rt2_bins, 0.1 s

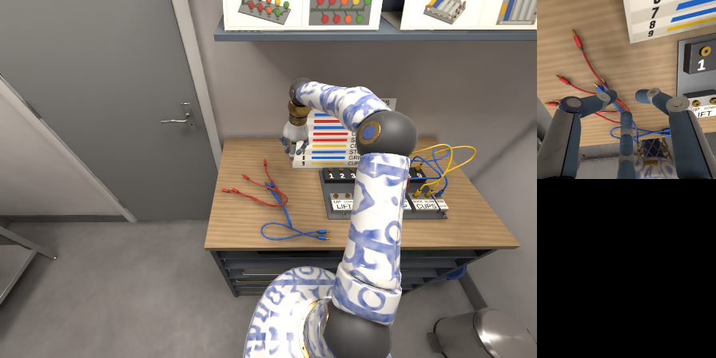R 623 59 166, 3 2 -100, -66 -75 -4, 30, tips 0 -23 147, 20 11 146, -20 12 147. Base. Head 0 50. Camera 16 150 736, 64 0 -77, 0 -100 0

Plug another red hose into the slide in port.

0 128 128 128 128 128 128 201 128 128 128 128 128 128 128 128 128 128 147 128 128 128
